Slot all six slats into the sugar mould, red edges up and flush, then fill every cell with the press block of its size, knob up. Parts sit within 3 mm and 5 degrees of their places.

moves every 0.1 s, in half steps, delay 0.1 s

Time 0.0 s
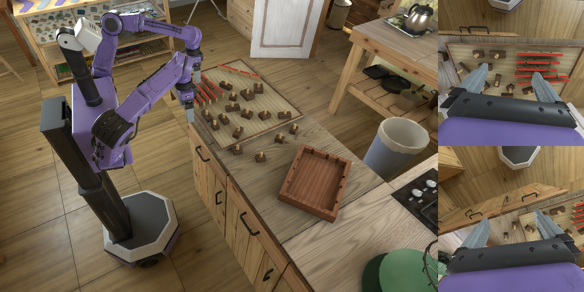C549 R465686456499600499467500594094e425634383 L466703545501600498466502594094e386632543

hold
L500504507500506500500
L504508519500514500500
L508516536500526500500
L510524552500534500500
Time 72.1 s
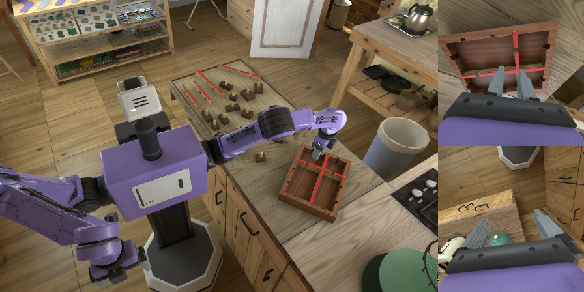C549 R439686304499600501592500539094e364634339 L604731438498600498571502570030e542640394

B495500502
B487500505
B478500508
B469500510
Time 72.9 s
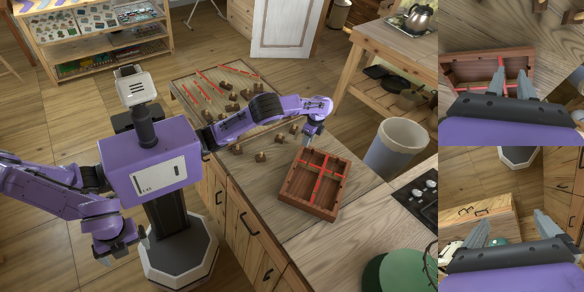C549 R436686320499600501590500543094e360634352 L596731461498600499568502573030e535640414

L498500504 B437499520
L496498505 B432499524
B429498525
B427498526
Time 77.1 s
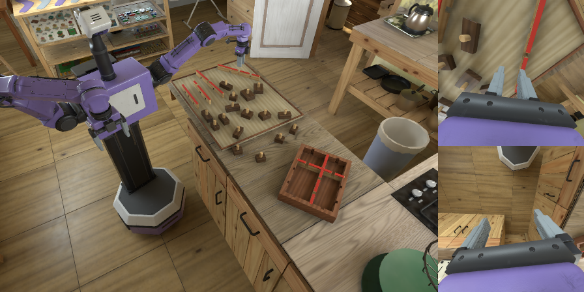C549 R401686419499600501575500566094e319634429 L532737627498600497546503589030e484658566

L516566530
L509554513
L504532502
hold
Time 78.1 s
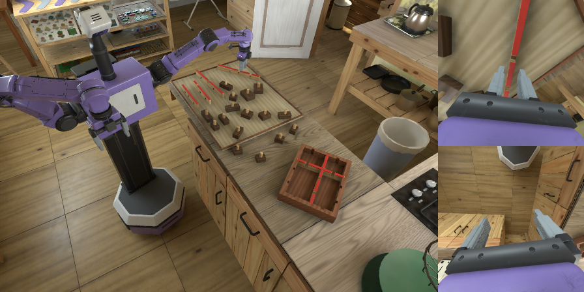C549 R402686419499600501575500566094e319634429 L536750636499600498546502589030e486668575

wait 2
L500508500
L500516500
L500528500
L498534501
L498538501
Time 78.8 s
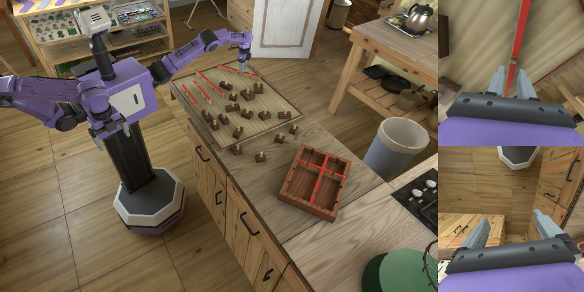C549 R401686419499600501575500566094e319634429 L536753636499600498545502589030e486669575

L500536503
L500530503
L501522502
hold
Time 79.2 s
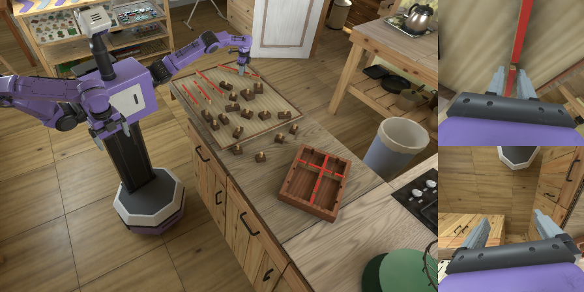C549 R402686419499600501575500566094e319634429 L536760637499600498546502589030e487673576

L500506500
hold
hold
hold
L500500500500500500470
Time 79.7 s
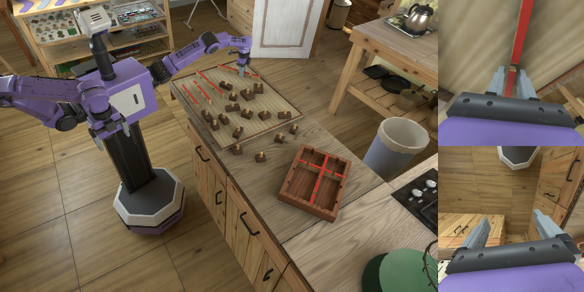C549 R401686419499600501575500566094e319634429 L536761637499600498546502589030e487673577

hold
hold
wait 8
L499478498
L499452498
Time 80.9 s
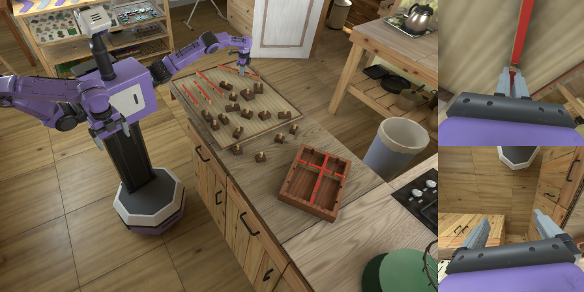C549 R401686419499600501575500566094e319634429 L536761637499600498546502589011e487674577

L499418498
L498398497
L491394484498510501500
L484406470498520501500e487440460
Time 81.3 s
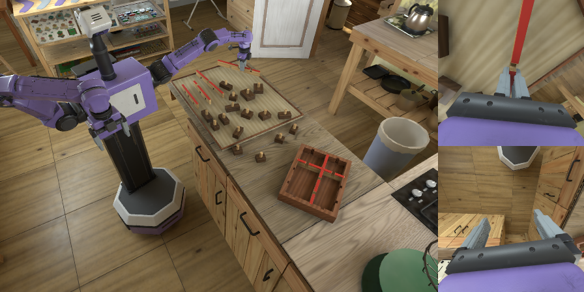C549 R402686419499600501575500566094e319634429 L536750636499600498546502589011e486668575

L477436450498534501500e486438446
L472466436500540500500
L469486426501546502500
L467492423501548502500
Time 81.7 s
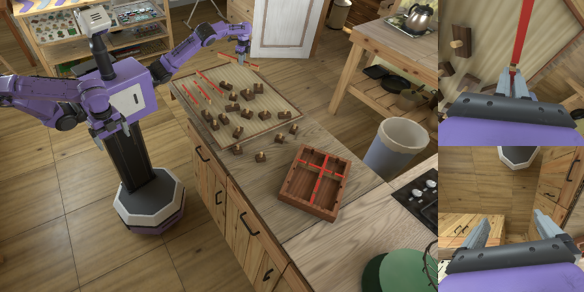C549 R401686419499600501575500566094e319634429 L534737631499600498557502582011e483657567

L465492424500548503500
L464492422498548501500
L464492425498548501500
L465494424498548501500
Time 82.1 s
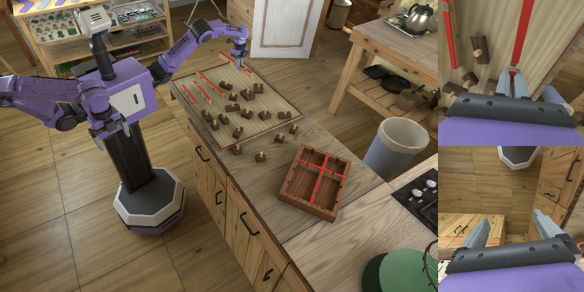C549 R402686419499600501575500566094e319634429 L528736617498600499580502561011e479648557

L467494426500546500500e467462450
L468496424500546500500e466466448
L468496424500546500500
L467496426498548501500
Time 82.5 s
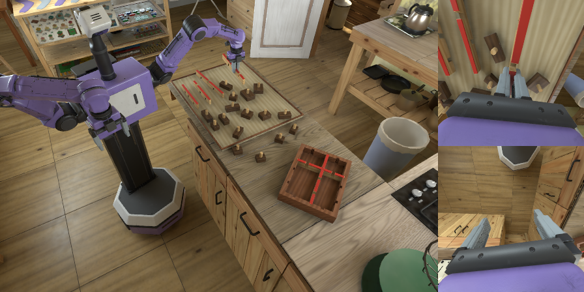C549 R401686419499600501575500566094e319634429 L523735605498600499593502536011e472640548

L467494426498548501500
L467494426498548501500e457472460
L465492424501546502500e461480445
L467494426501544502500e463486441
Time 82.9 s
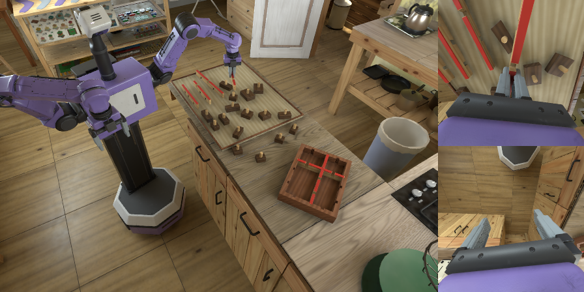C549 R402686419499600501575500566094e319634429 L518734593498600500599502511011e465635541

L472494436500538500500e465488454
L479494453498530501500
L489494474
hold
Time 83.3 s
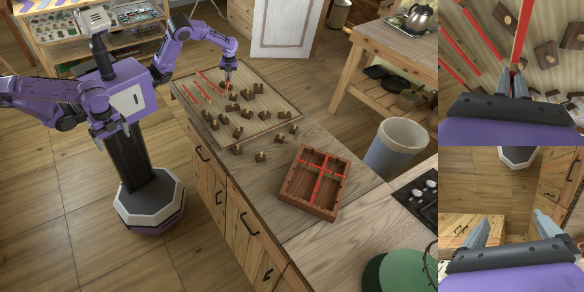C549 R401686419499600501575500566094e319634429 L513733580498600501599502484011e458633533

L499500498500502500500
hold
hold
hold
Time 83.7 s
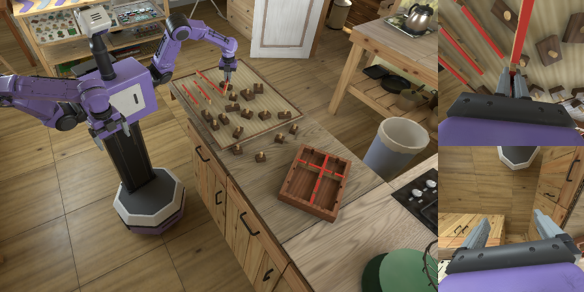C549 R402686419499600501575500566094e319634429 L513733579498600500598502481011e457632532

hold
hold
hold
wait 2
B507500498
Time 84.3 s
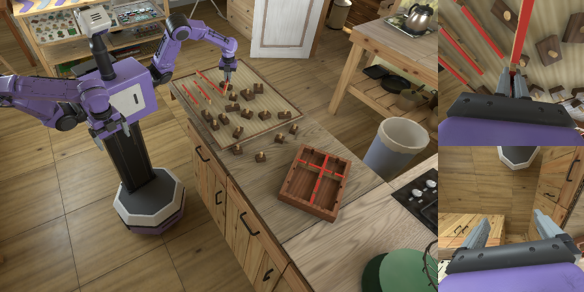C549 R402686419499600501575500566094e319634429 L513733579498600500598502481011e457632532

B520500493
B535500488
B548499484
B557499482
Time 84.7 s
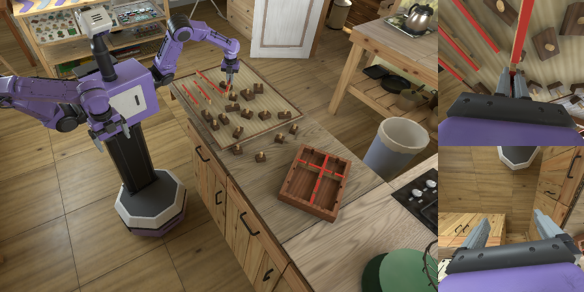C549 R404685415500600500576500564094e323634425 L518733573498600500598502479011e462632525

B561499481
B560499481
B556499482
L495498503 B546499485
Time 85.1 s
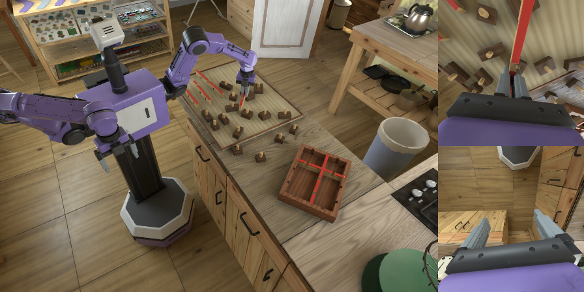C549 R415686392499600501580500560094e333634409 L537733544497600501596503474011e478632501

B533500490
B518500495
hold
B501500499
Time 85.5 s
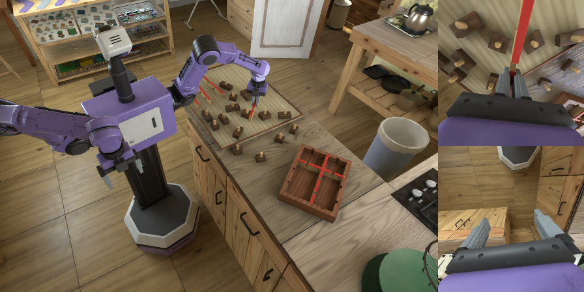C549 R421687379499600502582500558094e339634398 L548733526497600501596503471011e487632486

B501500499
B503500499
B504500498
B505500498
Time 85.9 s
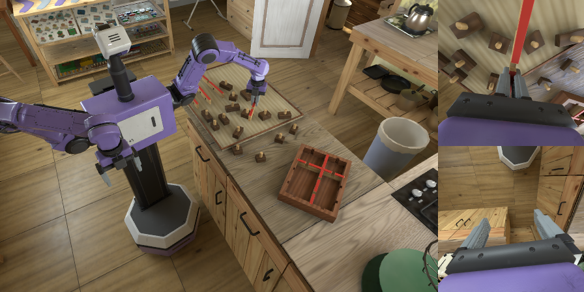C549 R420686380499600501582500557094e340634398 L547733527498600500596502470011e487632486

B506500498
B507500498
B508500497
B509500497
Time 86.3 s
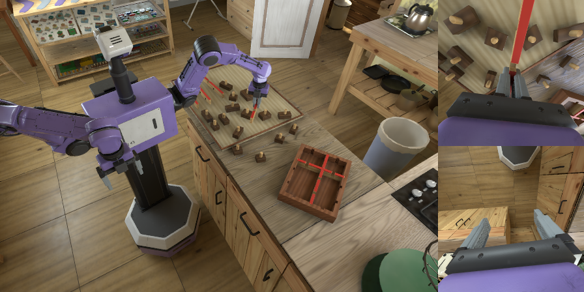C549 R421686377499600501582500557094e341634396 L549733524498600501595502470011e489632483

B510500497
B510500497
B510500496
B511500496
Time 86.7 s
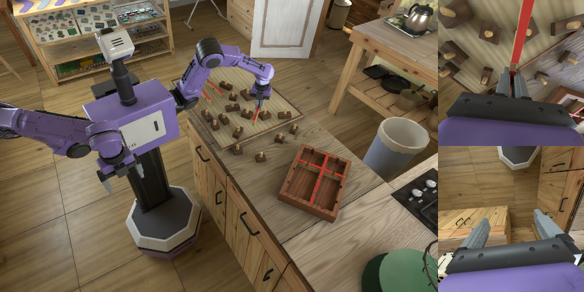C549 R422686374499600501583500556094e342634394 L552733520498600501595502469011e491632479

B511500496
B511500497
B511500497
B511500496
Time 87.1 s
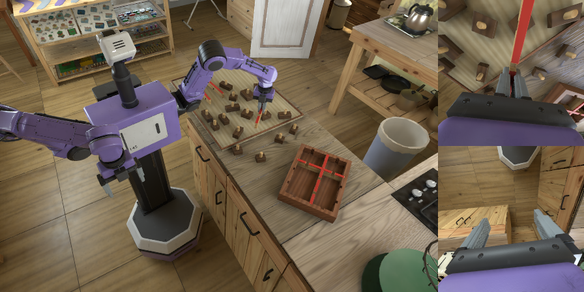C549 R424686370499600501583500555094e344634391 L555733514498600501595502468011e494632474

B511500496
B511500496
B511500497
B510500497
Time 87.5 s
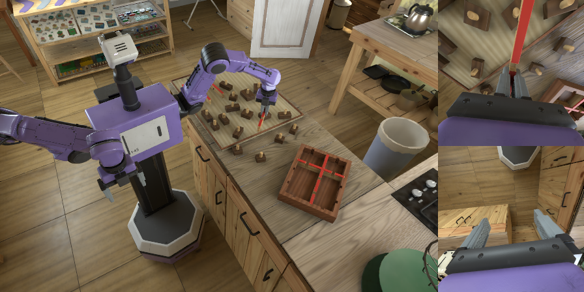C549 R425686366499600501584500554094e346634387 L558733509498600501594502467011e496632470

B509500497
B508500497
B508500497
B507500498
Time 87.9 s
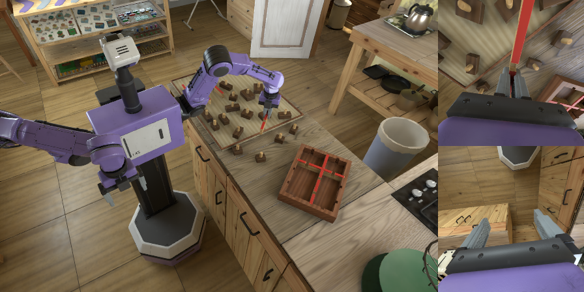C549 R427686362499600501584500554094e347634385 L560733504498600501594502466011e498632466

B506500498
B505500499
B504500499
B503500499
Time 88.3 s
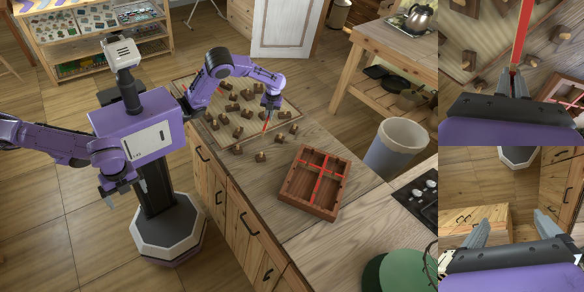C549 R427686360499600501585500553094e348634383 L562733501498600501594502466011e500632463

B502500499
hold
hold
B501500500
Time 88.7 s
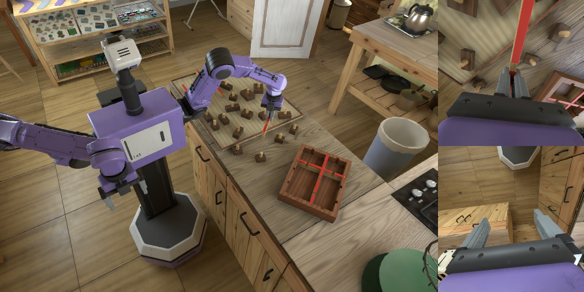C549 R428686359499600501585500553094e348634382 L563733500498600501594502465011e500632462

hold
B501500500
B502500500
hold
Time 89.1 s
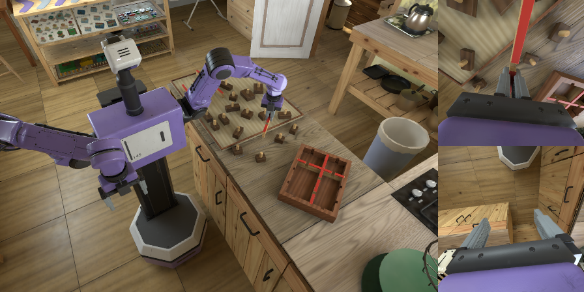C549 R428686359499600501585500553094e348634382 L563733499498600501594502465011e500632462

B502500499
B503500499
B503500499
B503500499
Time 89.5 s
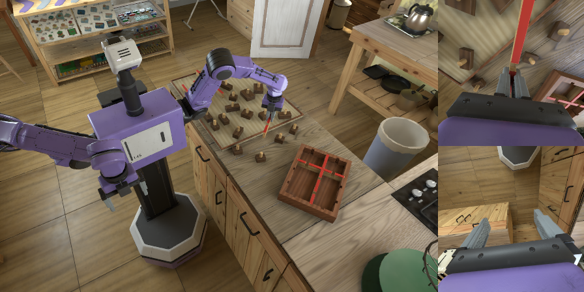C549 R428686358499600501585500553094e349634381 L563733498498600501594502465011e501632461

B504500498
B504500498
B504500498
B504500499
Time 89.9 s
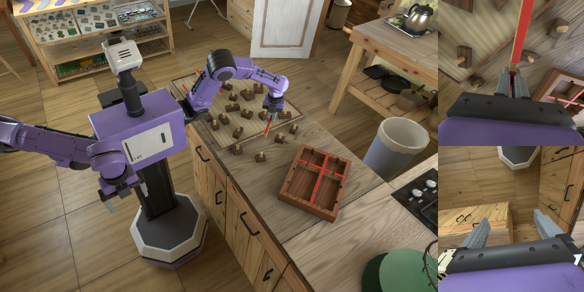C549 R429686357499600501585500553094e349634380 L564733496498600501594502465011e502632459

B505500499
B505500499
B505500498
B506500497
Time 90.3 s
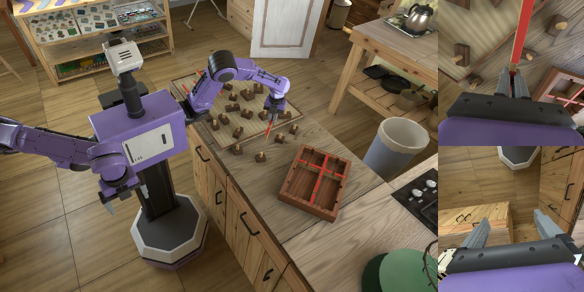C549 R429686355499600501585500552094e350634379 L565733495498600501594502465011e503632457

B507500496
B507500495
B507500494
B507500494
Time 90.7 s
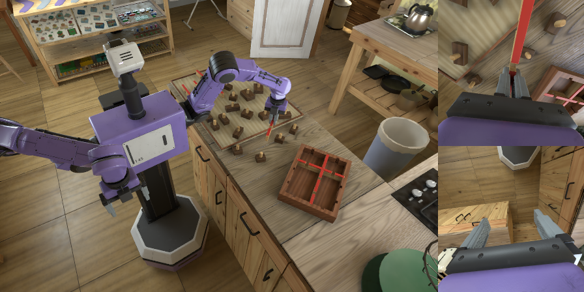C549 R430686354499600501585500552094e351634377 L566733493498600501594502465011e504632456

B508500494
B508500493
B507500492
B507500491
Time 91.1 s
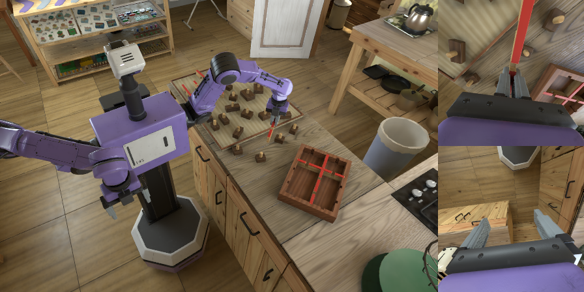C549 R432686352499600501585500552094e352634375 L567733491498600501594502465011e505632453

B507500490
B508500489
B507500488
B507500486
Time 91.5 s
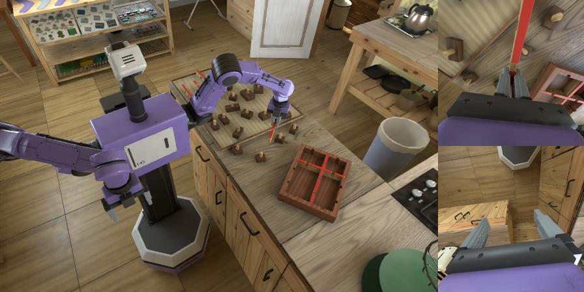C549 R433686350499600501585500553094e354634373 L568733489498600501594502465011e506632452

B508499484
B509499483
B509500482
B510500481
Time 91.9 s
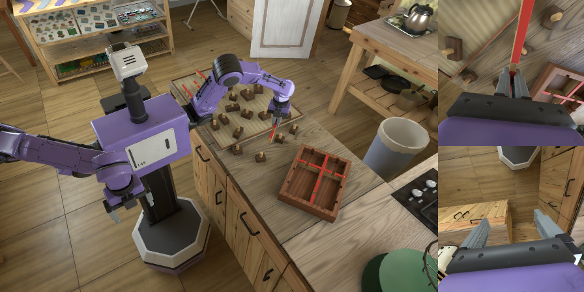C549 R434686349499600501585500553094e355634371 L569733489498600501594502465011e507632451

B509500480
R500500500 L502500499 B509500479
B509500479
B509500479
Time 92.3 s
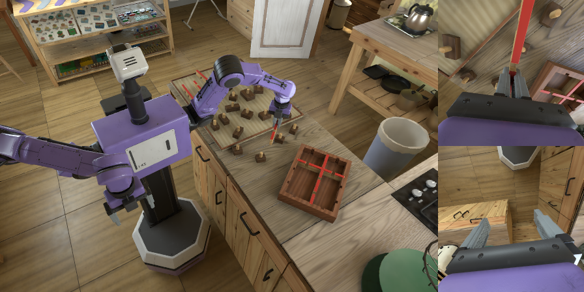C549 R435686347499600501585500553094e356634370 L570733487498600501594502465011e508632450

B508500479
B508500479
B508500479
hold
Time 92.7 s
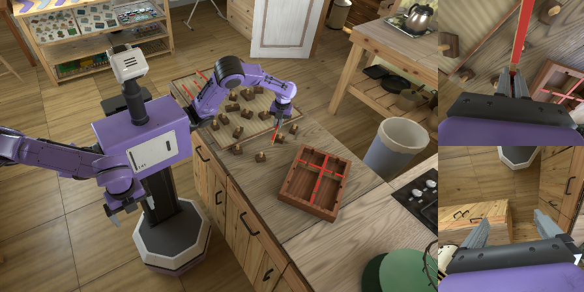C549 R435686346499600501585500553094e356634369 L571733486498600501594502465011e508632448

B506500479
hold
B505500481
B505500481
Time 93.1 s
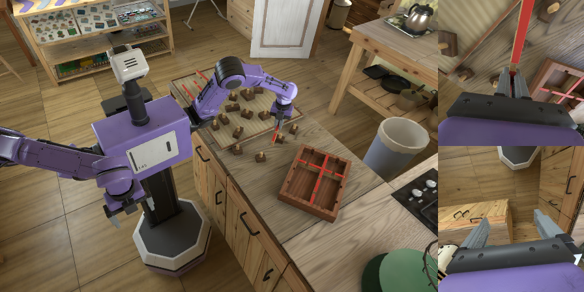C549 R435686345499600501585500553094e356634368 L571733484498600501594502465011e509632447

B511500480
B523500476
B539499467
B555497454
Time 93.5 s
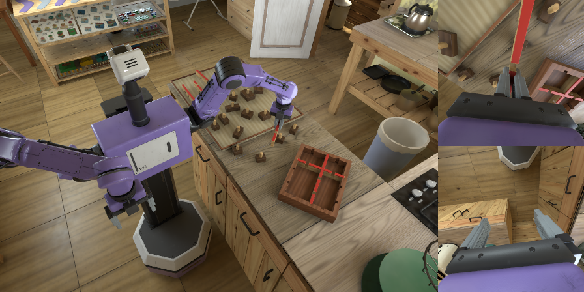C549 R437686344500600501584500554094e358634366 L571733485498600501594502466011e510632446

B570496439
R502504489 L504500488 B579495434
B580494431
B575495430
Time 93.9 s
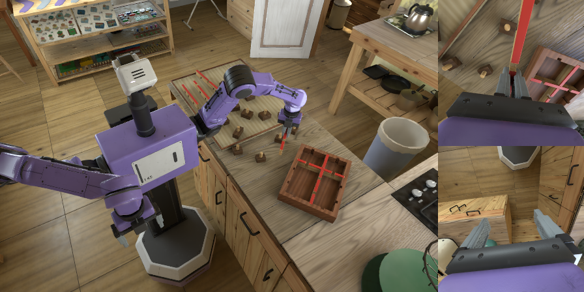C549 R445686328499600501585500553094e366634351 L580733468498600501594502465011e518632430

B561496439
B536499466
L497498507
R493490527 L491496526
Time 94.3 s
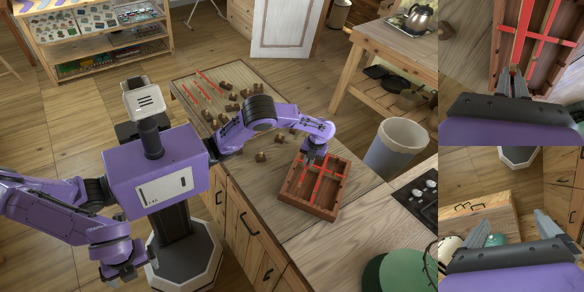C549 R444687302499600502591500542094e367634338 L595733425497600503589504454011e528632398

L490498534
hold
hold
R510510476
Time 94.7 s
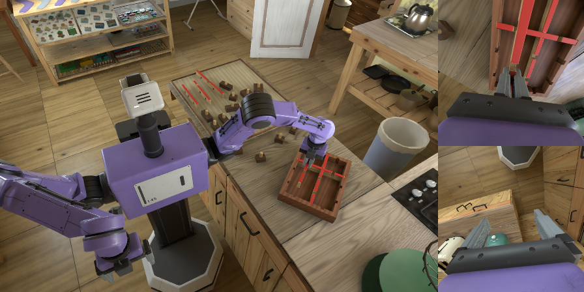C549 R441685309500600500591500541094e366634340 L594732429498600500588501453011e528632398

hold
R502500499
L494496512
hold
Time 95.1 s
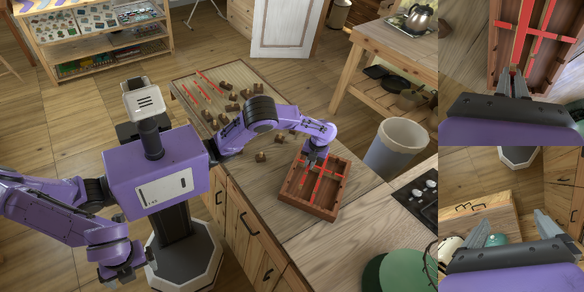C549 R443687305499600502591500541094e367634339 L595733426498600502588503453011e528632398

hold
hold
hold
hold
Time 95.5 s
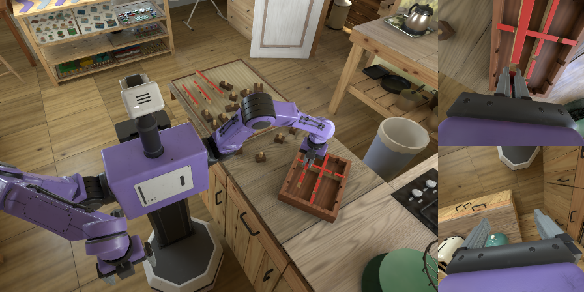C549 R442686306499600501591500541094e367634339 L595733428498600501588502453011e528632398

hold
hold
hold
L499508498
